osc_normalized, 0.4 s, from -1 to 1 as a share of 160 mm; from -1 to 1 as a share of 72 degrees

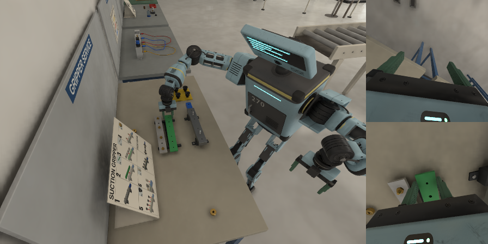R 541 -400 29, 0 0 -100, -91 41 0, 46. L 354 391 191, 0 0 -100, 0 100 0, 110. Base. Camera 980 397 877, -41 -58 -70, -82 57 1

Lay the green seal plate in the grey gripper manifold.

[-0.039, 0.012, 0.000, 0.001, -0.001, 0.016, 0.35, 0.000, 0.000, 0.000, 0.000, 0.000, 0.000, -1.00, 0.000, 0.000, 0.000]
